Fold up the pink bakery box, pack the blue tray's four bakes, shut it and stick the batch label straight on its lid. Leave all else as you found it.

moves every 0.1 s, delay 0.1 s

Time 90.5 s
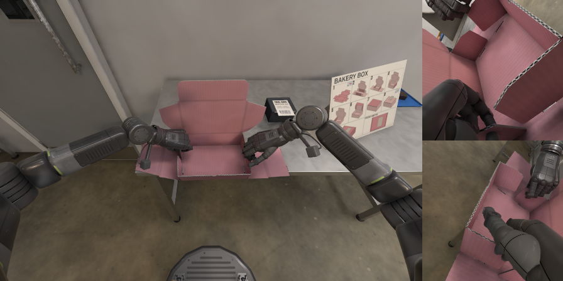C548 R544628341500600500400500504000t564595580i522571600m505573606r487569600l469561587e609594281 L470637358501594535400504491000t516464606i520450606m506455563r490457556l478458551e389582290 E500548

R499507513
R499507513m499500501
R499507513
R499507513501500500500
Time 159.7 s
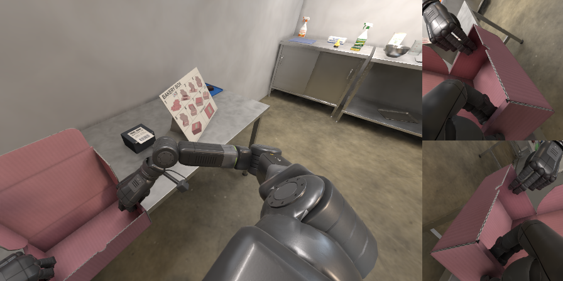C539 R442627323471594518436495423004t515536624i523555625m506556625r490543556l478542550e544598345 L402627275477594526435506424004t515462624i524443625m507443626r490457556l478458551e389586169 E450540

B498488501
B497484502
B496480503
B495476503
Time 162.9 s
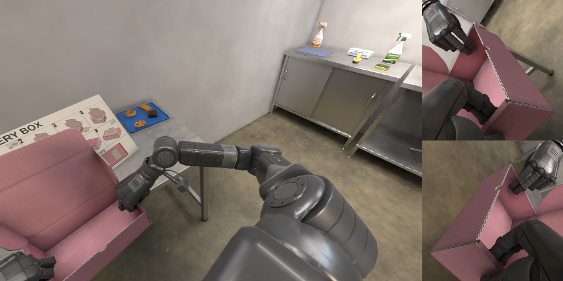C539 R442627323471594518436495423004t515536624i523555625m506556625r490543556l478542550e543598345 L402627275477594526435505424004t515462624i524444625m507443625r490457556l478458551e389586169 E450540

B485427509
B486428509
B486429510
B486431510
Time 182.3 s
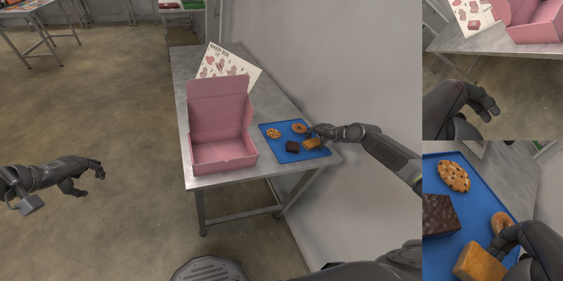C546 R617643383511598517463488592043t515517624i524575626m506575626r490540566l479539560e624580278 L414611313503600508461508408041t515481625i524425625m506425626r490460566l479460559e362560220 E488546

Rt500501500i500498499m500498499
Rt501506499i500497499m500496499r500500499l500500499
Rt501512499i499496499m500494499r500500497l501500497
Rt501513498i499495499
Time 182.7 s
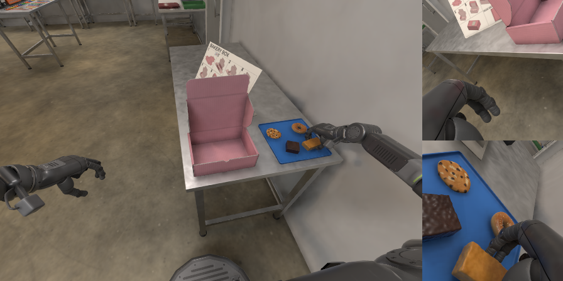C546 R617643383511598516464488592041t515517624i524573625m506574625r490540565l479539559e624580278 L414611313503600508461508408041t515481625i524425625m506425626r490460566l479460559e362560220 E488546

Rt501513498i499494499m500494498r500500497
Rm500493498r500500497l501500497
Ri500494499
Rr500500497
Rr500500497l500500498
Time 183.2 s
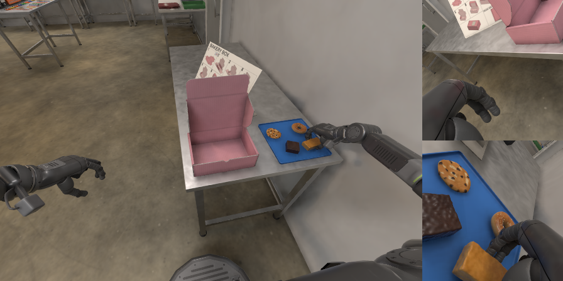C546 R617643383511598516463488592039t515519624i524572625m507573625r491540560l479539555e624580278 L414611313503600508461508408041t515481625i524425625m506425626r490460566l479460559e362560220 E488546

hold
hold
R499499501r499501498l500501498
hold
hold
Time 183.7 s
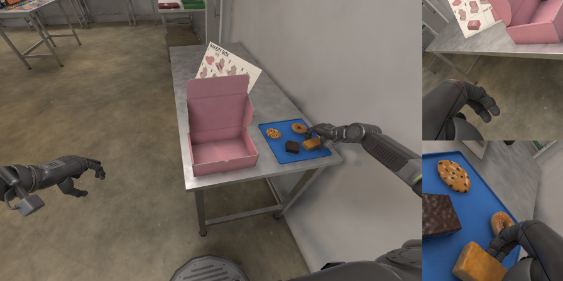C546 R617643383510598517464488592039t515519624i524572625m507573625r490540558l479540552e624580278 L414611313503600508461508408041t515481625i524425625m506425626r490460566l479460559e362560220 E488546

Rr500502499l500501499
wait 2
R500492500
R499483500
R498471500
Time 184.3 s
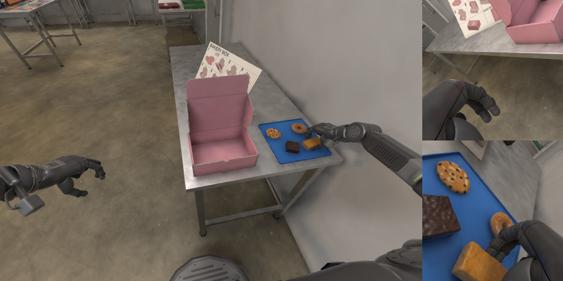C546 R617641383510598516463488592039t515519624i524572625m507573625r490542556l478541551e624578278 L414611313503600508461508408041t515481625i524425625m506425626r490460566l479460559e362560220 E488546

R494464499
R481465494500501500500
R466470488500502500500
R451477482500502501500
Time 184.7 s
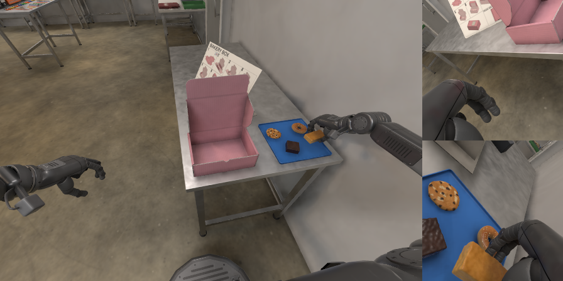C546 R610628381511598517465488593039t515519624i524572625m507573625r490542556l478541551e628570276 L413611313503600508461508408041t515481625i524425625m506425626r490460566l479460559e362560220 E488546

R444479480500502501500
R440481478500503500500
R441482478500503500500
R442483478500503501500e497507505
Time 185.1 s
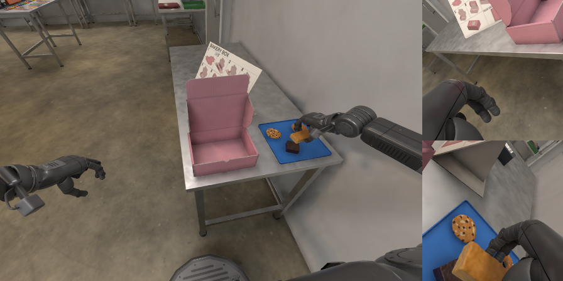C546 R588621373512598517468488594039t515519624i524572625m507573625r490542556l478541551e629567274 L414611313503600508461508408041t515481625i524425625m506425626r490460566l479460559e362560220 E488546

R442484477500503501500e493513510
R442486476499503500500e489524513
R441490475499503500500e483533518
R441495475
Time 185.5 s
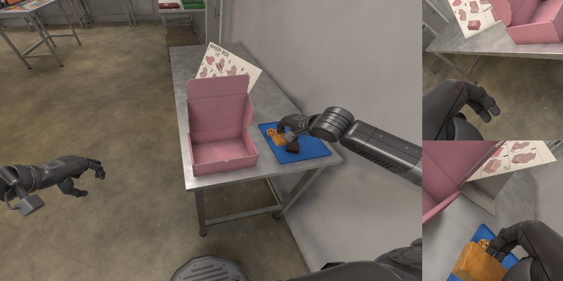C546 R568616364512598516471488595039t515519624i524572625m507573625r490542556l478541551e627572277 L414611313503600508461508408041t515481625i524425625m506425626r490460566l479460559e362560220 E488546

R441498476500502500500
R442500482500503500500
R444501492500503500500
R446502509499503500500
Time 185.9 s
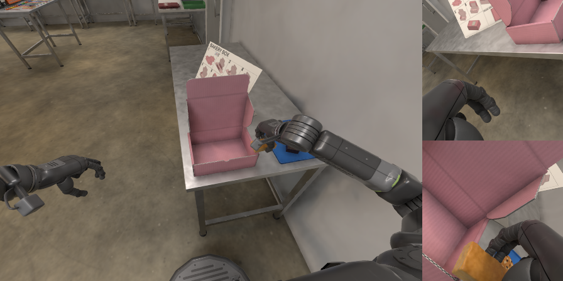C546 R546615356512598516475487596039t515519624i524572625m507573625r490542556l478541551e616587287 L414610313503600508461508408041t515481625i524425625m506425626r490460566l479460559e363559220 E488546

R450502524499503500500
R451502536
R455503540500502500500
R461509536500502500500
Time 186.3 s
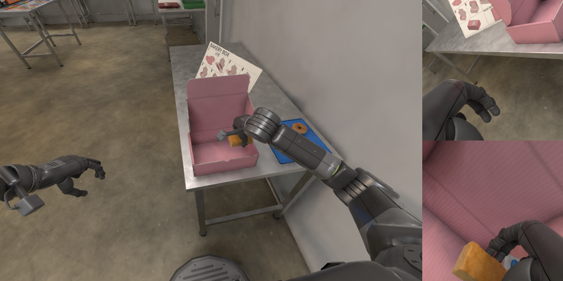C546 R524616367513598514479489597039t515519624i524572625m507573625r490542556l478541551e590599304 L414611313503600508461508408041t515481625i524425625m506425626r490460566l479460559e363559220 E488546

R471515528501502500500
R484513516
hold
hold
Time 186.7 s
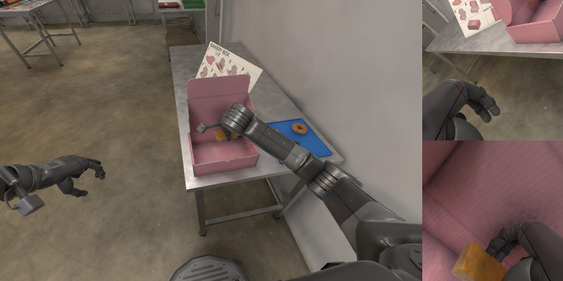C546 R516621375514598514480488597039t515519624i524572625m507573625r490542556l478541551e580600308 L414611313504600508461508408041t515481625i524425625m506425626r490460566l479460559e363559220 E488546

hold
hold
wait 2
R502499500
R503499499
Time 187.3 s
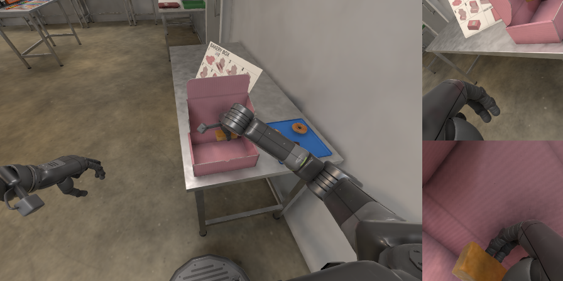C546 R516621375513598515480488597039t515519624i524572625m507573625r490542556l478541551e581600308 L414611313504600508461508408041t515481625i524425625m506425626r490460566l479460559e363559220 E488546

hold
hold
R501500500t502512498r500501499l500501500
hold
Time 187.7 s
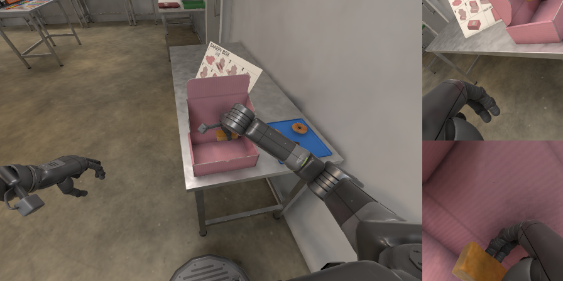C546 R516621375513598515480488597039t515519624i524572625m507573625r490542556l478541551e581600308 L414611313504600508461508408041t515481625i524425625m506425626r490460566l479460559e363559220 E488546

R501507500
R500520499e503504494
R500532499
R501536499
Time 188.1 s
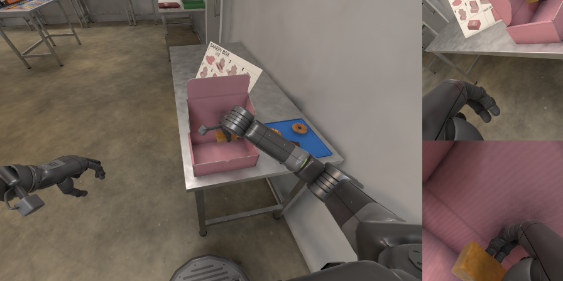C546 R516626375513598515480488597039t516519624i524572625m507573625r490543556l478542551e582602306 L414611313504600508461508408041t515481625i524425625m506425626r490460566l479460559e363559220 E488546

R501535499
R501531500
R501524500
R501518500
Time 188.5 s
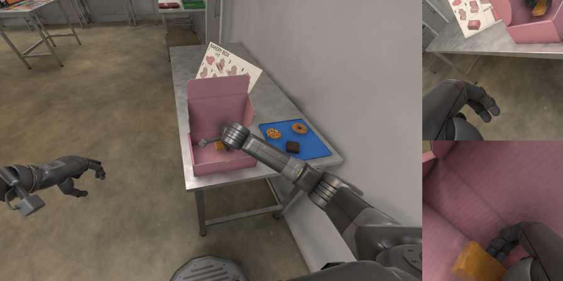C546 R516638375513598515480488597039t516519624i524572625m507573625r490543556l478542551e581606303 L414611313504600508461508408041t515481625i524425625m506425626r490460566l479460559e363560220 E488546

R501511499t500506499i500497499m500497499
Rt499500500i500499500m500499500
Rt500499500i500501500m500501500
Rt500499500i500502500m500502500
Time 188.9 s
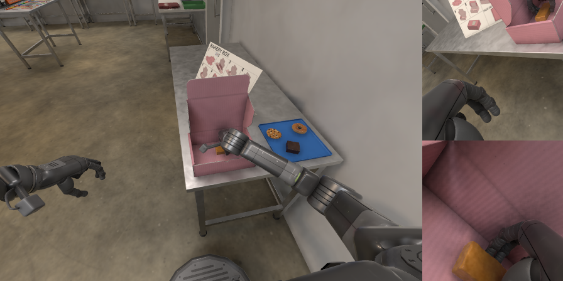C546 R516643375513598515480488597040t516518624i524573625m507573625r490543556l478542551e581607301 L414611313504600508461508408041t515481625i524425625m506425626r490460566l479460559e363560220 E488546

Rt500498500i500503500m500502500
Rt500497500i500503500m500503500
Rt500494500i500506500m500506500r500499504l501498502
Rt500494500r500499503l500499503
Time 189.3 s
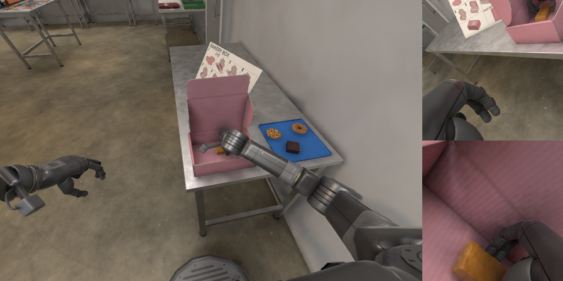C546 R516643375513598515480488597045t516516624i524576625m507576625r490543556l478542551e581607301 L414611313504600508461508408041t515481625i524425625m506425626r490460566l479460559e363560220 E488546

Rt500494500r500498507l501498506
Rr500499504l500499504
Rt500496500
Rr500500502l500500502
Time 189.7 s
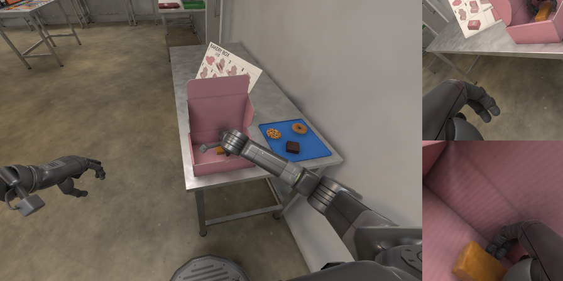C546 R516643375513598515480488597054t515511624i524581625m507580625r490541562l479540556e581607301 L414611313504600508461508408041t515481625i524425625m506425626r490460566l479460559e363560220 E488546

Rm499501500
Rt499498500r500500502
Rt499499500r500500502l500500501
R501497500t500496500i499503500m500505500
R501481498t500490500i499508500m500510500
R502461495t500492500m500511499r500500501l501500501
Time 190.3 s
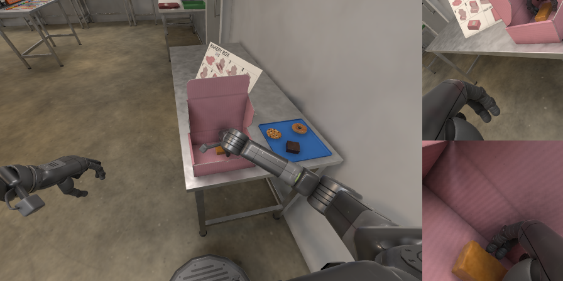C546 R516643375513598515480488597059t515508624i524582625m506583625r490541565l478540559e581607301 L414611313504600508461508408041t515481625i524425625m506425626r490460566l479460559e363560220 E488546

R504446489t500498500i500505500m500509499e508484512
R510444483500501500500m500502500l501499501
R523455476500504501500m500498500
R538469470500506502500m500496501
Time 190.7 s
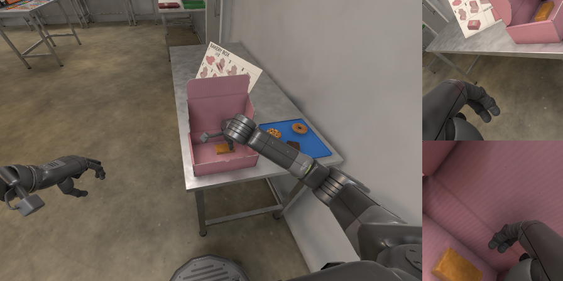C546 R518623370513598515481487597072t515504624i523589625m506592625r490541566l479539560e584602304 L414611313504600508461508408041t515481625i524425625m506425626r490460566l479460559e363560220 E488546

R551485469500509503500t500501500
R558494474500510504500
R561502488499510504500e549484467
R563507501499510503500e547478468
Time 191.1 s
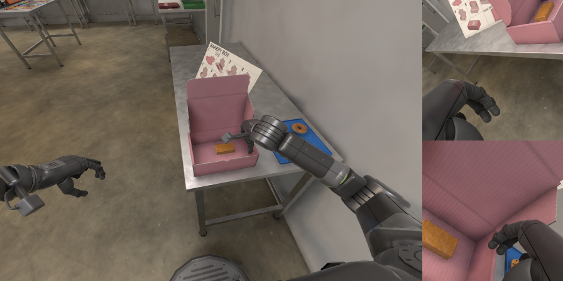C546 R540618359509598515495486599069t515505624i523589625m506589626r490541566l479539560e604598293 L414611313504600508461509408041t515481625i524425625m506425626r490460566l479460559e363560220 E488546

R564511514500511503500
R564512521500511504500
R564512524500511504500
R564511525501510503500
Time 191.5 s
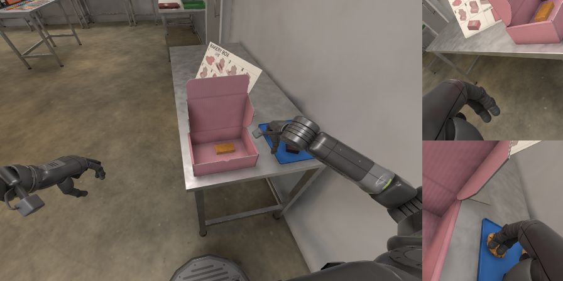C546 R565622366506599513510487599069t515505624i523589625m506589626r490541566l479539560e617589283 L414611313504600508461509408041t515481625i524425625m506425626r490460566l479460559e363560220 E488546

R564512525501510503500
R561513524501510503500
R549518520501508503500
R536522515501506502500e502499497
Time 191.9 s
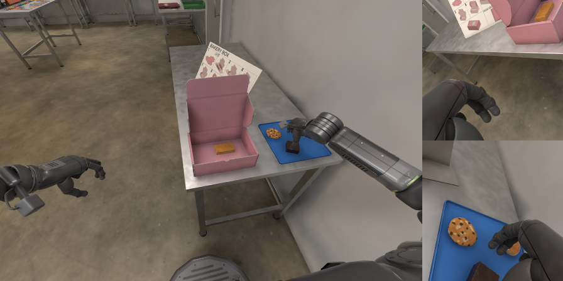C546 R588628375504599513523486596069t515505624i523589625m506589626r490541566l479539560e622584278 L414611313504600508461508408041t515481625i524425625m506425626r490460566l479460559e362560220 E488546

R519517508
R507507503
hold
hold
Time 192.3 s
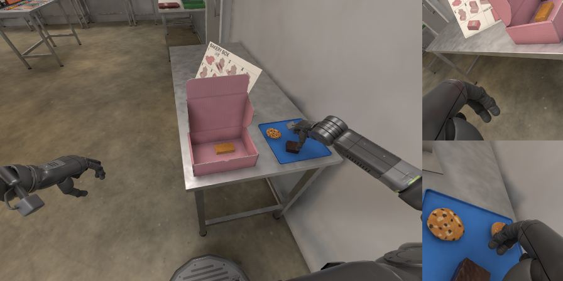C546 R593632377503599513525486596069t515505624i523589625m506589626r490541566l479539560e622584277 L414611313504600508461508408041t515481625i524425625m506425626r490460566l479460559e362560220 E488546

R499499500
hold
hold
R498499501
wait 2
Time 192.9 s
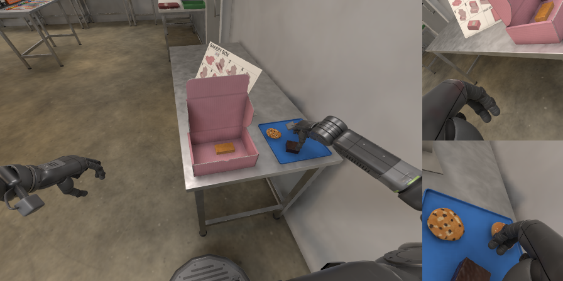C546 R592632377503599514525486596069t515505624i523589625m506589626r490541566l479539560e622584278 L414611313503600508461508408041t515481625i524425625m506425626r490460566l479460559e362559220 E488546

R500499500500501500500
hold
hold
R499511500
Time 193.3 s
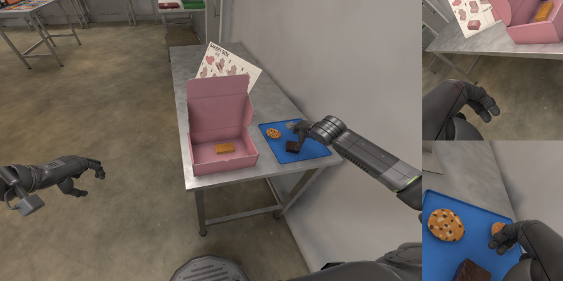C546 R592632377503599513526486596069t515505624i523589625m506589626r490541566l479539560e622584278 L414611313504600508461508408041t515481625i524425625m506425626r490460566l479460559e362559220 E488546

R498522499
R498528499
R499523500
R500514500
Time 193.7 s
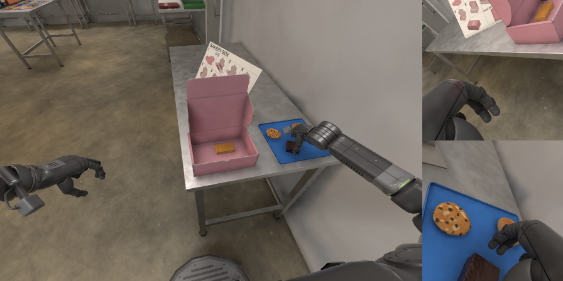C546 R592638377504599513526486596069t515505624i523589625m506589626r490541566l479539560e621588277 L414611313504600508461508408041t515481625i524425625m506425626r490460566l479460559e363560220 E488546

hold
R500500500
Rt500503500i500497500m500497500
Rt500506500i500495500m500495500
Ri500495500m500495500
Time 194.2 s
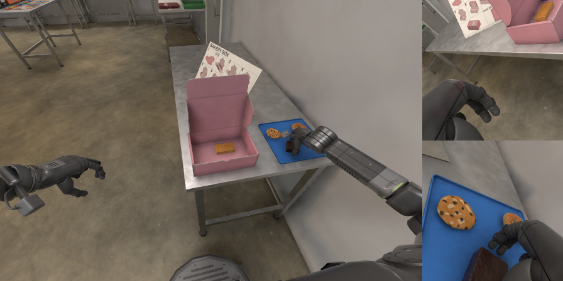C546 R592642377503599514526486596066t515506624i523587625m506587626r490541566l479539560e620590277 L414611313504600508461508408041t515481625i524425625m506425626r490460566l479460559e363559220 E488546

Rt500505500i500495500m500495500
Rt500505500i500495500m500495500
Ri500495500m500495500
Rt500504500i500495500m500495500
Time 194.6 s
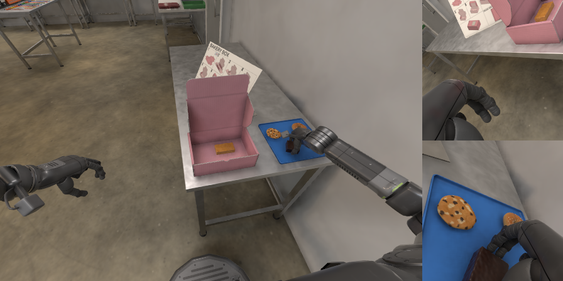C546 R592642377503599513526486596054t515512624i523581625m506581626r490541566l479539560e620590277 L414611313504600508461508408041t515481625i524425625m506425626r490460566l479460559e363560220 E488546

Rt500499500i501500500m500499499
Rt500505500i500499500m500498499r500500499l500500499
Rt501510500i500497500m500497499r500500497l500500498
Rt501513499i499495499m500495499l500500497
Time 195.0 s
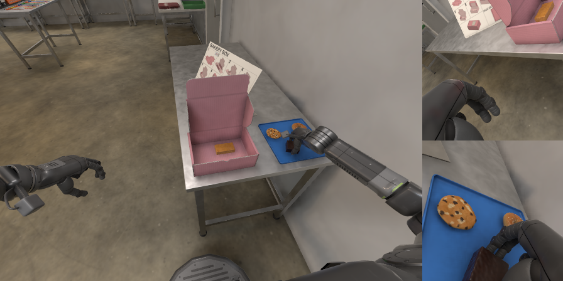C546 R592642377503599513526486596051t515514624i524579625m506579625r490541565l479539559e620590277 L414611313504600508461508408041t515481625i524425625m506425626r490460566l479460559e363560220 E488546

Rt501511499r500500497l501500497
Rt500511498i499493499m500492499r500500497
Rl501501497
Rt500511499i500493500r500500497
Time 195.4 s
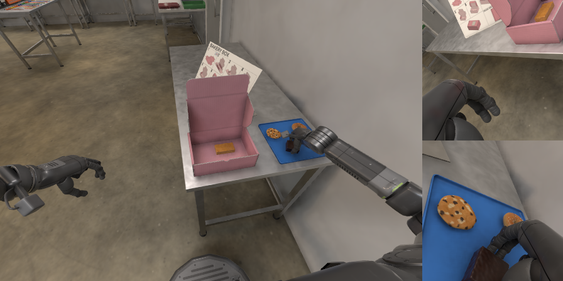C546 R592642377503599513526486596046t515516624i523577625m506577625r491540561l480539556e620590277 L414611313504600508461508408041t515481625i524425625m506425626r490460566l479460559e362560220 E488546

Rt500511499l500500498
R500494500r499500497l500500498
R500486500
R499475500
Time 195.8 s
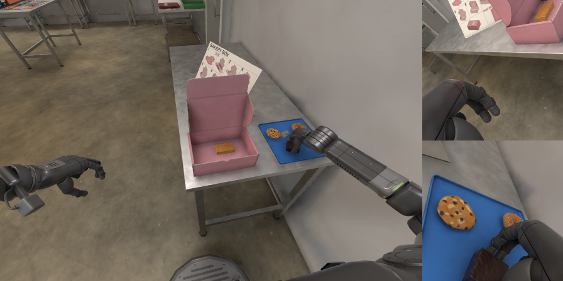C546 R592641377503599513526486596043t515517624i524576625m506576625r490540558l479540553e620589277 L414611313504600508461508408041t515481625i524425625m506425626r490460566l479460559e362560220 E488546

R497466499t501512498i500494499m500493499r500501498l500501499
R487462494500498500500
R472463487500496500500
R456470480499494500500i499494499r500501499l500501499
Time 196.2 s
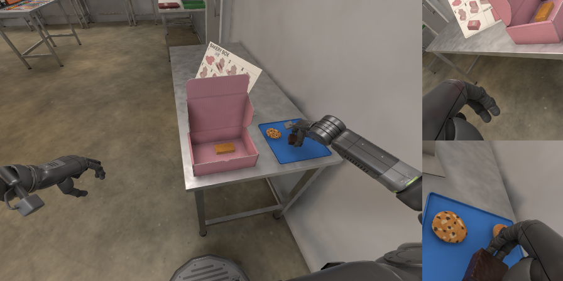C546 R589629376503599514525486596042t515518624i524575625m506575625r490541557l479540552e622585277 L414611313503600508461508408041t515481625i524425625m506425626r490460566l479460559e362560220 E488546

R448475476500493500500
R443480473500492500500e493506509
R442482471500491500500r499502499
R442485472499491500500
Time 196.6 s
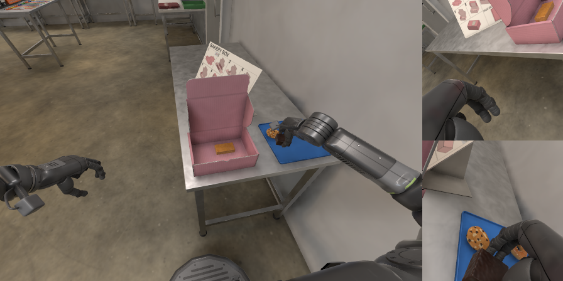C546 R566619365502599514514485598041t515519624i524574625m506574625r490542556l478541551e620586281 L414611313503600508461508408041t515481625i524425625m506425626r490460566l479460559e363560220 E488546

R442487474499492500500
R440491482499492500500
R439494494500492500500
R437498505500491500500
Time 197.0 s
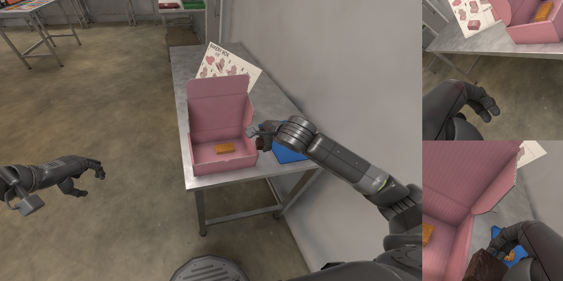C546 R542615357501599514503486599040t515519624i524574625m506574625r489543556l478541551e608596290 L414611313503600508461508408041t515481625i524425625m506425626r490460566l479460559e363560220 E488546

R437500513499492501500
R436502516499492501500
R435502517500492500500e447508531
R436502516501492500500e449503527
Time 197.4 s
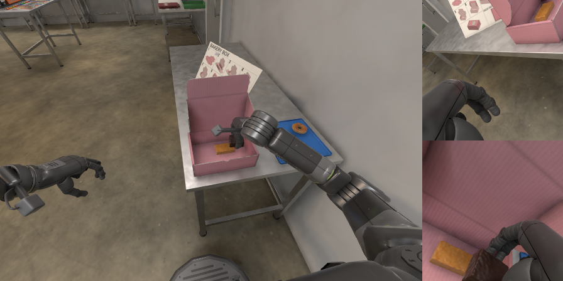C546 R518616363499599513492487599040t515519624i524574625m506574625r489543556l478541551e587602303 L414611313504600508461508408041t515481625i524425625m506425626r490460566l479460559e363560220 E488546

R436501516501491500500
R442505515500492501500
R452513513500494501500
R469515509500496501500
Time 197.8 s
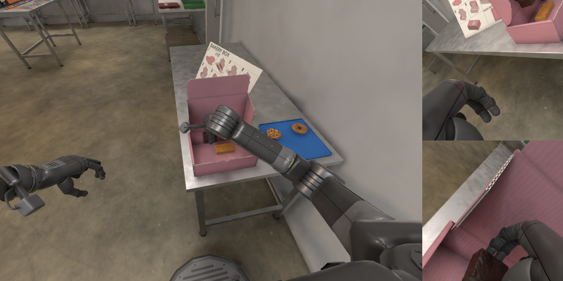C546 R494618369498599513482487597040t515519624i524574625m506574625r489543556l478541551e569602310 L414611313504600508461508408041t515481625i524425625m506425626r490460566l479460559e363560220 E488546

R487510504
R499502501
hold
hold
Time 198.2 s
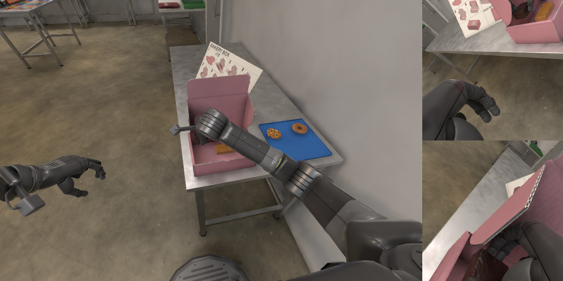C546 R491621370497599513480487597040t515519624i524574625m506574625r489543556l478541551e566603310 L414611313504600508461508408041t515481625i524425625m506425626r490460566l479460559e363560220 E488546

hold
hold
hold
R503499499
hold
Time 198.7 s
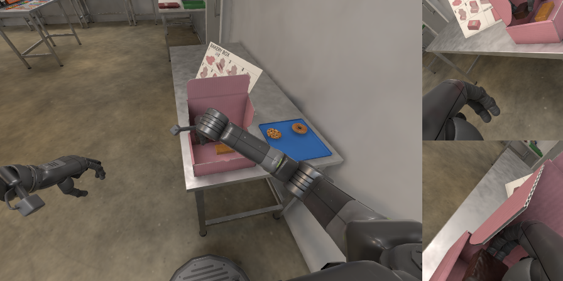C546 R491621370497599513480487597040t515519624i524574625m506574625r489543556l478541551e566603310 L414611313504600508461508408041t515481625i524425625m506425626r490460566l479460559e363560220 E488546

hold
hold
R501514500
R502528501501501500500
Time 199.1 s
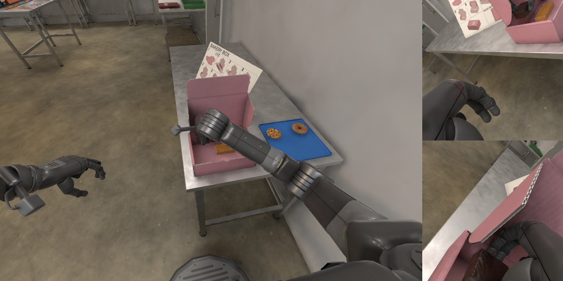C546 R491621370497599513480487597040t515519624i524574625m506574625r489543556l478541551e566603310 L414611313504600508461508408041t515481625i524425625m506425626r490460566l479460559e363560220 E488546

R502538500
R502535500e503510490
R501532500e503508492
R502527500500500500500
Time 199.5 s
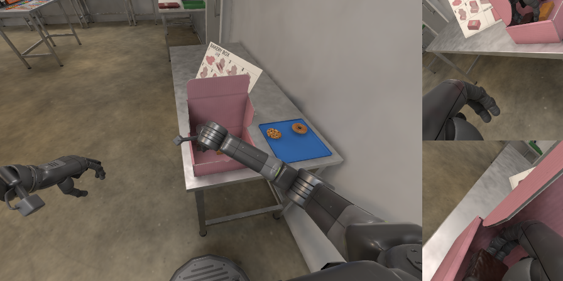C546 R491635370497599514481486597040t515519624i524574625m506574625r489543556l478541551e568608306 L414611313504600508461508408041t515481625i524425625m506425626r490460566l479460559e363560220 E488546

R501520499
R501515499t500508499i500497500m500496499
Rt500503500i500499500m500499500
R501502500t500499500i500501500m500501500
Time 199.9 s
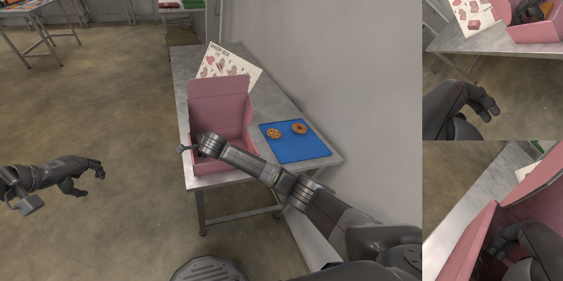C546 R491643370498599514481486597040t515519624i524574625m506574625r489543556l478541551e568610304 L414611313504600508461508408041t515481625i524425625m506425626r490460566l479460559e363560220 E488546

Rt500499500i500501500
R501500500t500498500i500502500m500502500
Rt500498500i500502500m500502500
Rt500495500i500506500m500507500r500499501l500499501
Rt500491500i500509500m500509500l501498503
Rt500490500i500507500r500498506l501498505
